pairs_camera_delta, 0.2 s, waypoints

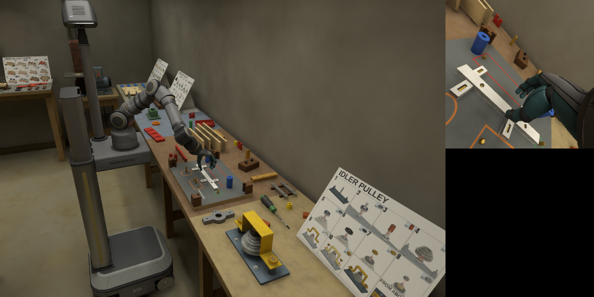R -80 91 1428, 1 90 43, 91 -19 38, 37, tips 13 14 105, 17 64 105, 3 64 106. Base. Camera 765, 2 -91 -42

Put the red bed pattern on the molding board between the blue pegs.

position x=-5 y=-38 z=+5 rotation rx=+0.0 ry=-0.4 rz=-0.2 grip=+2 thumb thumb_x=+0 thumb_y=-2 thumb_z=+0 index index_x=+0 index_y=+1 index_z=+0 middle middle_x=+0 middle_y=+1 middle_z=+0 | base forward=+0 left=+0 turn_left=+0.0
